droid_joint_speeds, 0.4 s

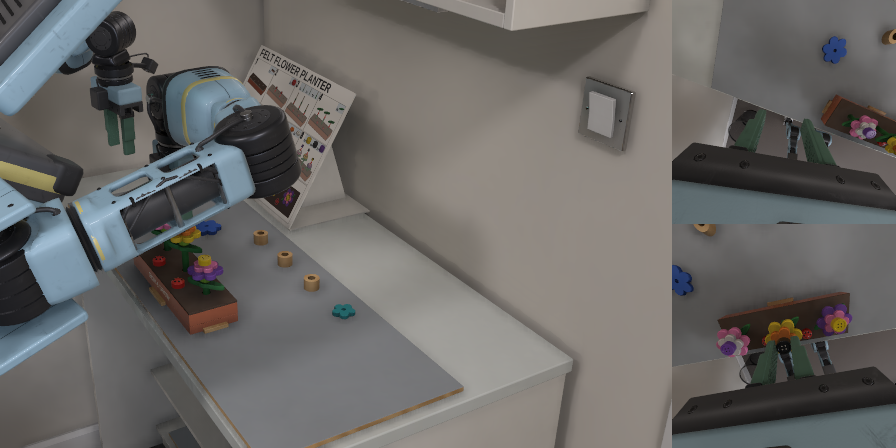R joints 136 14 -95 100 -75 86 -88, 449 0 154, 0 0 -100, -14 -99 0, 20. L joints 132 53 -85 108 101 -102 56, 483 270 193, 0 1 -100, 0 -100 -1, 50. Torso joints 356. Base. Camera -214 -1161 784, 59 68 -44, 76 -65 1

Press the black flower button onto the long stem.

[-0.01, 0.00, -0.01, 0.01, -0.02, -0.01, 0.01, 1.00, 0.00, 0.00, 0.00, 0.00, 0.00, 0.00, 0.00, 0.55, 0.000, 0.000, 0.000, 0.000]
